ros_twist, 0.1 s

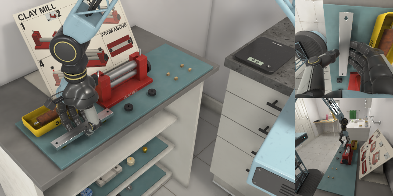R 653 241 47, 0 0 -100, 99 -17 0, 24, tips 0 -24 175, 30 23 178, 0 23 178, -30 23 178. Camera 101 723 736, 44 -64 -63, -82 -57 1

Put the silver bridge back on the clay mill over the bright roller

twist: {linear: {x: 0.000, y: 0.002, z: 0.077}, angular: {x: 0.00, y: 0.00, z: 0.00}}
gripper: {position: 0.009}
thumb: {thumb_x: 0.000, thumb_y: 0.000, thumb_z: 0.000}
index: {index_x: 0.000, index_y: 0.000, index_z: 0.000}
middle: {middle_x: 0.000, middle_y: 0.000, middle_z: 0.000}
ring: {ring_x: 0.000, ring_y: 0.000, ring_z: 0.000}
